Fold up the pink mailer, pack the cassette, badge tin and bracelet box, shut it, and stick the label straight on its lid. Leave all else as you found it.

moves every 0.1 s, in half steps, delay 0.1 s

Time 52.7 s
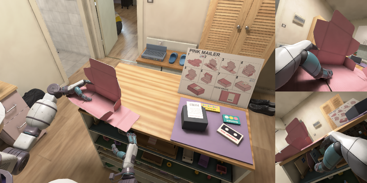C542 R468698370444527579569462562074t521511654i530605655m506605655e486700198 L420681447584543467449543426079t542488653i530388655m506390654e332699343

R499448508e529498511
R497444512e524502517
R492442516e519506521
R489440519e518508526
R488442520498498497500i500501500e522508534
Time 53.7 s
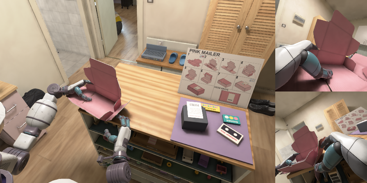C542 R459670378450531581567455558075t521510653i529606655m506605655e486706213 L420681447584543467449543426079t542488653i530388655m506390654e332699343

R449476530508514484500e393528536
R451482531508516484500e371522533
R456486537506516485500e368514533
R465490540504516486500e384508538
R482496542500512490500i501499500e428506541
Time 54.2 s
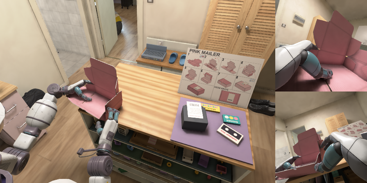C542 R448664386467531589567441545075t521510653i530606655m506605655e454711223 L420681447584543467449543426079t542488653i530388655m506390654e332699343

R502504542495508494500e476508544
R516504543493506495500e503510549
R517506545491506495500e512510551
R511506540488498497500e555512554
R499504531483486501500e620512558
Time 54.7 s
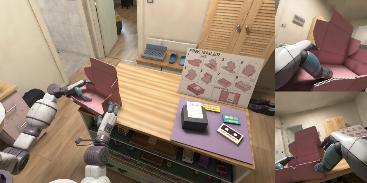C542 R451664396474538589567441545076t522510653i530606655m506605655e454714235 L420681447584543467449543425078t542488653i529388655m506390654e332699343

R495506527477478500500i501498500e660504565
R493508526473474495500i502495500
R488508527470470491500i503492500
R487510528469470489500i503490501
R492508522467474488500i502491501
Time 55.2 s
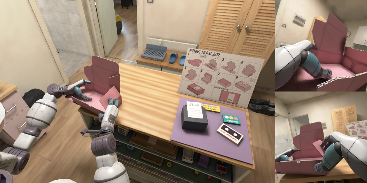C542 R449665400460556572554450568074t522510653i531605654m505605654e490712253 L420681448585542467450543425078t541487653i529387654m506390654e332699343

R492510522466476489500i500499501 L508522497
R489514521466478486500i499502500
R488516520468480482500i498503500
R491514512470484478500e560460583
R497514505471486477500e551460577
